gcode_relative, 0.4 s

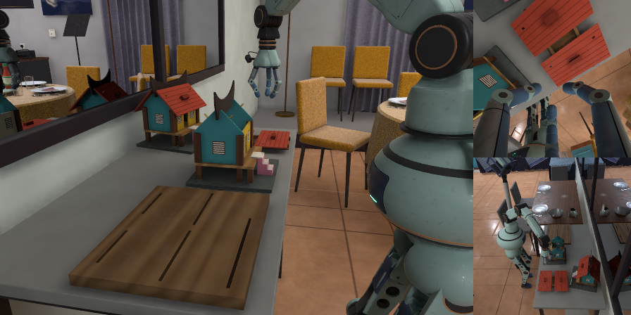R 403 -463 189, 0 1 -100, -91 -41 -1, 40, tips 0 -28 147, 25 14 147, -24 14 147. Base. Camera 281 782 388, 17 -93 -33, -98 -18 0

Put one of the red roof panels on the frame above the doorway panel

G91 G1 X-22.9 Y-60.5 Z-77.7 A-0.1 B0.1 C-18.8 S40.0
